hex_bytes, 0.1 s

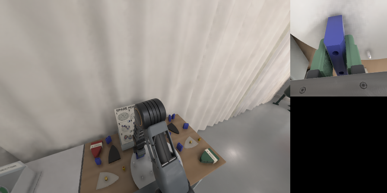R -38 750 384, 1 100 1, 39 0 -92, 22. Base. Camera 1643, 0 54 84, 100 0 0

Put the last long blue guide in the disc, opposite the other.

7F97FD81F800800800DF8800800800
